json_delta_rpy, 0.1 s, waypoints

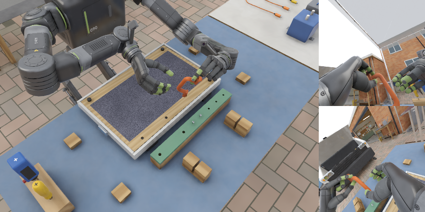R 535 -57 267, 79 52 -33, 53 -84 -4, 42, tips 15 19 124, 21 75 125, 4 76 126, -13 76 121, -28 77 109. L 609 -15 293, -3 -97 -23, -29 23 -93, 4, tips 15 -33 124, 16 -58 125, 7 -44 63, -10 -43 56, -22 -42 51. Base. Camera 925 -498 904, -42 43 -80, 71 70 0

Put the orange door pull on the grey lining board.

{"right": {"position": {"x": 14.3, "y": 14.0, "z": -10.0}, "rotation": {"roll": 0.0, "pitch": 0.0, "yaw": 0.1}, "grip": 0.37, "thumb": {"thumb_x": 1.0, "thumb_y": 4.0, "thumb_z": 0.0}, "index": {"index_x": 0.0, "index_y": -3.0, "index_z": 0.0}, "middle": {"middle_x": 0.0, "middle_y": -1.0, "middle_z": 0.0}, "ring": {"ring_x": 0.0, "ring_y": -5.0, "ring_z": 0.0}, "little": {"little_x": 0.0, "little_y": -5.0, "little_z": 0.0}}, "left": {"position": {"x": -0.2, "y": 0.0, "z": 0.2}, "rotation": {"roll": 0.0, "pitch": -0.3, "yaw": -0.2}, "grip": 0.00, "thumb": {"thumb_x": 0.6, "thumb_y": -7.6, "thumb_z": -2.0}, "index": {"index_x": 0.9, "index_y": 6.5, "index_z": -1.9}, "middle": {"middle_x": -0.1, "middle_y": -0.1, "middle_z": 0.4}, "ring": {"ring_x": -0.1, "ring_y": -0.1, "ring_z": -0.1}, "little": {"little_x": 0.5, "little_y": 0.4, "little_z": 0.4}}, "base": {"forward": 0.0, "left": 0.1, "turn_left": 0.0}}
